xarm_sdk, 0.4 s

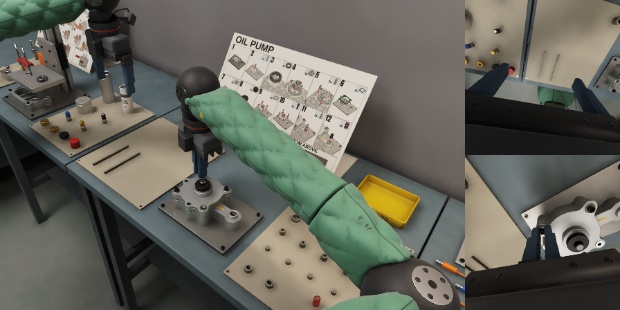R 703 76 851, -1 0 -100, -25 -97 0, 8. L 699 361 982, -1 0 -100, 0 -100 0, 110. Base. Camera 251 -380 1388, 62 50 -61, 64 -77 3
right.set_servo_cartesian([702.8, 75.8, 850.9, -180.0, 0.6, -14.5])
right.set_gripper_position(65)
left.set_servo_cartesian([698.7, 360.8, 982.4, -179.8, 0.3, 0.1])
left.set_gripper_position(849)
base.move(0.0, 0.0, 0.0)

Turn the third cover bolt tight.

right.set_servo_cartesian([703.1, 75.8, 851.4, -180.0, 0.6, -52.8])
right.set_gripper_position(44)
left.set_servo_cartesian([698.6, 360.9, 982.4, -179.8, 0.3, 0.1])
base.move(0.1, 0.0, 0.0)
